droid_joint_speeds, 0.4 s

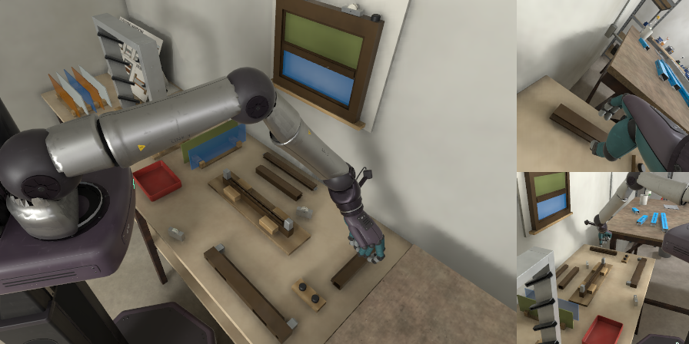R joints -11 82 -4 57 -52 40 111, 703 5 72, 0 0 -100, 51 -86 0, 48, tips 15 16 124, 24 78 125, 6 78 125, -10 40 66, -21 39 60. Torso joints 821. Camera 316 -446 845, 15 72 -68, 98 -20 0

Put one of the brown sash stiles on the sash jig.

[0.02, 0.24, 0.02, -0.19, -0.08, -0.03, 0.07, 0.51, 0.000, 0.000, 0.000, 0.000, 0.000, 0.000, 0.000, 0.000, 0.000, 0.000, 0.000, 0.000, 0.000, 0.000, 0.000, 0.001]
